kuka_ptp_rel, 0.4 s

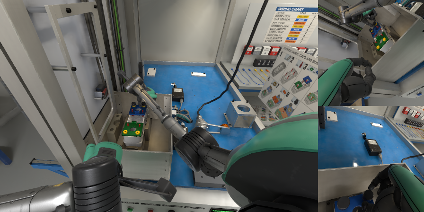R joints 44 15 -13 67 -15 -86 84, 642 -360 981, 27 4 -96, 22 -98 2, 15, tips 15 26 124, 15 68 125, 6 44 73, -10 40 66, -21 39 60. L joints 81 15 -91 130 34 -103 68, 319 -62 1073, 26 25 -93, -83 55 -9, 0, tips 33 -78 95, 29 -110 121, 5 -40 64, -10 -37 59, -22 -38 54. Torso joints 364. Base. Head -36 36. Camera 83 -51 1437, 65 -47 -60, -58 -81 2

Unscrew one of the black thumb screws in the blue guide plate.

R: PTP_REL {A1 0.55, A2 0.11, A3 0.03, A4 -0.53, A5 0.76, A6 -0.24, A7 -1.50}
R: GRIP(6.9)
R: SET_thumb({thumb_x -0.4, thumb_y 5.3, thumb_z 0.0})
R: SET_index({index_x 0.2, index_y -4.4, index_z 0.0})
L: PTP_REL {A1 0.00, A2 0.05, A3 0.00, A4 0.03, A5 0.00, A6 0.02, A7 -0.01}
